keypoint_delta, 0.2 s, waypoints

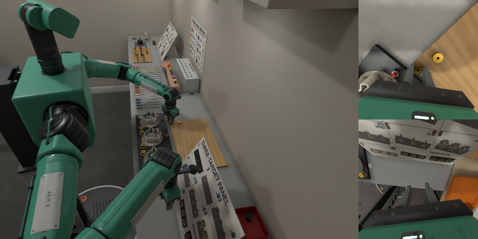R -22 702 419, 0 100 0, 48 0 -88, 36. L -27 890 1088, 0 100 0, 72 0 -70, 22. Base. Camera 900, 2 62 78, 100 -3 0

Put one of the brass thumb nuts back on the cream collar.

R500500500 L500500499484500517516499486
